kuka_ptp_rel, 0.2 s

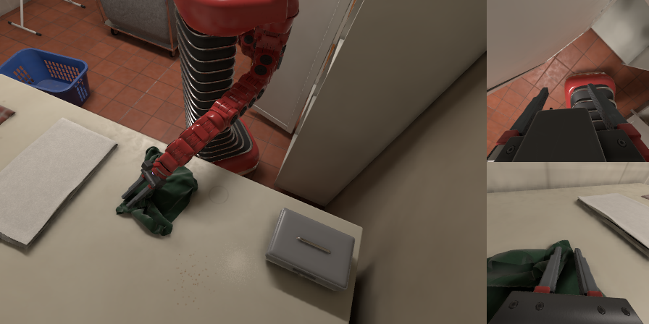R joints 123 27 12 3 -22 -13 -150, -584 -609 922, -84 -23 -48, -26 96 -1, 26. L joints -6 4 -34 36 -88 -38 -50, 406 169 697, 0 0 -100, 0 -100 0, 80. Torso joints 567. Camera -451 -1032 1750, 29 45 -84, 92 -38 12

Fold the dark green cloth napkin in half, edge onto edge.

R: PTP_REL {A1 -0.73, A2 -0.89, A3 0.61, A4 2.29, A5 3.96, A6 -2.07, A7 -3.82}
R: GRIP(65.8)
L: PTP_REL {A1 -0.03, A2 0.03, A3 0.04, A4 0.00, A5 -0.06, A6 -0.04, A7 -0.02}
